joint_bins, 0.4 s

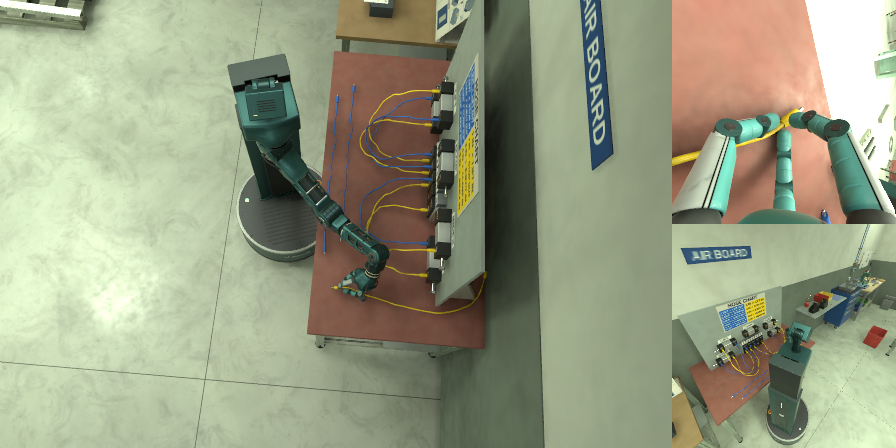R joints -30 52 61 -34 -92 162, 603 137 19, -4 -70 -72, -89 -31 35, 15, tips 0 -15 152, 14 8 152, -14 8 153. Torso joints 507. Base. Camera 973 -48 2122, -29 10 -95, 25 97 3

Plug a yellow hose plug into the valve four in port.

128 127 130 128 127 128 14 128 131 128 125 126 129 132 125 128 128 128 128 128
